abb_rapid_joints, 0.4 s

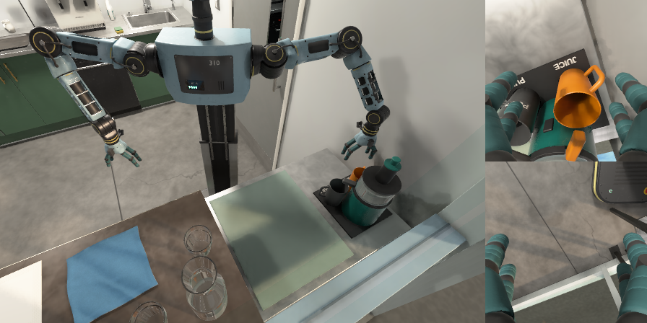R joints 1 108 -71 129 -134 28 144, 167 -417 133, 0 0 -100, 0 100 0, 112, tips 19 -66 131, 19 66 131, -19 66 131, -19 -66 131. L joints 56 113 -110 84 117 -42 -129, 142 665 174, 2 0 -100, -8 100 0, 99, tips 18 57 131, 19 -57 131, -19 -57 131, -19 57 131. Torso joints 938. Base. Camera 894 133 965, -66 0 -75, -1 100 1
T_ROB_R: MoveAbsJ [1.4,107.9,-71.1,129.0,-134.1,27.6,143.8], vmax, fine, tool0;
T_ROB_R: g_MoveTo 111.7;
T_ROB_R: Set_thumb [18.6,-65.9,131.1];
T_ROB_R: Set_index [18.6,65.9,131.1];
T_ROB_R: Set_middle [-18.6,65.8,131.2];
T_ROB_R: Set_ring [-18.6,-65.8,131.2];
T_ROB_L: MoveAbsJ [56.1,112.7,-109.6,83.8,117.2,-42.0,-129.1], vmax, fine, tool0;
T_ROB_L: g_MoveTo 98.6;
T_ROB_L: Set_thumb [18.3,57.4,130.9];
T_ROB_L: Set_index [18.6,-57.3,131.2];
T_ROB_L: Set_middle [-18.6,-57.5,131.5];
T_ROB_L: Set_ring [-18.6,57.3,131.4];
Set_torso [938.4];
Set_base [0.0,0.0,0.0];

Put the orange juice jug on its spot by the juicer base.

T_ROB_R: MoveAbsJ [1.5,107.9,-71.1,129.0,-134.1,27.6,143.8], vmax, fine, tool0;
T_ROB_R: Set_thumb [18.6,-65.8,131.2];
T_ROB_R: Set_index [18.6,65.7,131.2];
T_ROB_R: Set_middle [-18.6,65.7,131.2];
T_ROB_R: Set_ring [-18.6,-65.7,131.2];
T_ROB_L: MoveAbsJ [53.8,121.0,-105.7,93.0,114.2,-43.7,-126.8], vmax, fine, tool0;
T_ROB_L: g_MoveTo 98.3;
T_ROB_L: Set_thumb [18.2,57.2,131.0];
T_ROB_L: Set_ring [-18.6,57.1,131.5];
Set_base [-0.1,0.2,0.0];
